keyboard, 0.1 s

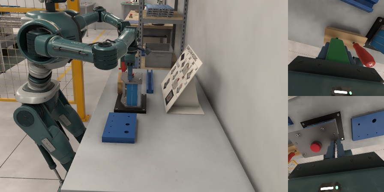R -52 415 1222, 0 100 0, -1 0 -100, 8. L -105 436 1568, 1 100 0, 6 0 -100, 42. Base. Camera 1390, 1 39 92, 100 -4 0

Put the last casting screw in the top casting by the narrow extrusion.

R> f2 w1 x8 L> x10
